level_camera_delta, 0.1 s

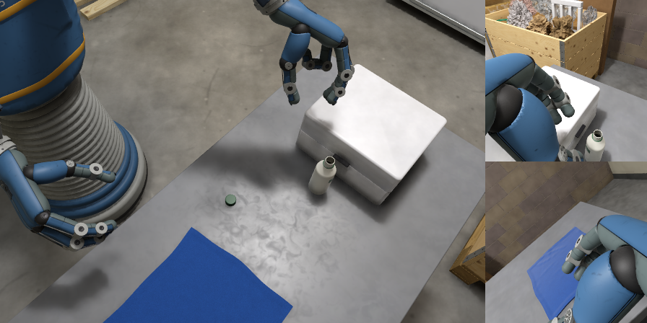R -262 804 361, 86 47 18, 13 13 -98, 88, tips 27 18 198, 37 131 200, 7 132 200, -22 133 194. L 202 703 602, 6 87 -48, -99 0 -13, 61, tips 27 -29 198, 42 -116 199, 11 -116 199, -18 -65 106. Camera 993, 4 86 51, 100 -5 0

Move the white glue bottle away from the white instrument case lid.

R504517504498496495501t500499500i500500500m500499500r500500500 L519511467509519494497t500497500i499500500m500500500r500500501
